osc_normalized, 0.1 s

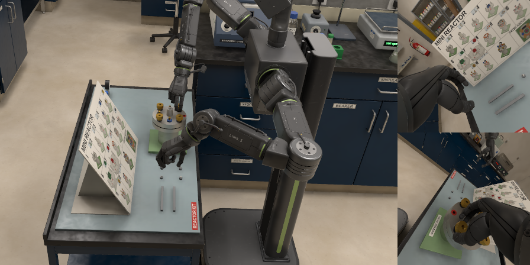R 373 -33 168, 1 -1 -100, 23 97 0, 31, tips 13 17 104, 20 61 106, 5 61 105, -8 34 55, -18 33 49. L 408 372 206, 0 0 -100, -100 0 0, 33, tips 12 -17 104, 20 -62 106, 5 -62 105, -8 -34 55, -18 -33 50. Base. Camera 452 1534 1146, -8 -82 -57, -100 4 8

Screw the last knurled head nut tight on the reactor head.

[-0.003, -0.002, -0.001, -0.001, 0.001, 0.169, 0.22, 0.000, 0.000, 0.000, 0.000, 0.000, 0.000, 0.000, 0.000, 0.000, 0.000, 0.000, 0.000, 0.000, 0.000, 0.000, 0.000, 0.000, 0.000, 0.000, 0.000, 0.000, 0.20, 0.000, 0.000, 0.000, 0.000, 0.000, 0.000, 0.000, 0.000, 0.000, 0.000, 0.000, 0.000, 0.000, 0.000, 0.000, 0.000, 0.000, 0.000]
